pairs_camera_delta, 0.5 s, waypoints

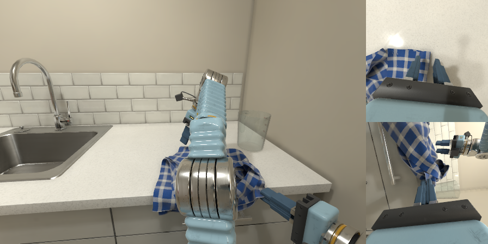R 212 184 394, -45 -19 87, -3 -97 -23, 3. L 17 61 595, -34 81 48, 54 -25 81, 34. Camera 1204, 0 -96 -29

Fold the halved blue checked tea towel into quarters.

R: position x=+0 y=+0 z=+0 rotation rx=+0.1 ry=+0.1 rz=+0.0 grip=-2 | L: position x=-1 y=+37 z=+14 rotation rx=-5.0 ry=+2.2 rz=-6.9
